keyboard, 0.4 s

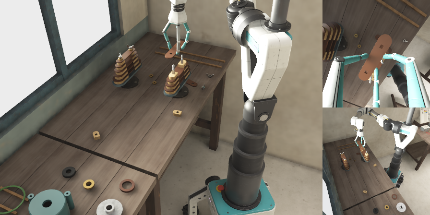R 55 840 1485, -1 100 2, 89 2 -46, 50, tips 0 -34 200, 26 16 199, -27 16 199. Base. Camera 1051, -2 63 78, 100 3 0

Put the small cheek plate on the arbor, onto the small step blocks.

> s4 x15
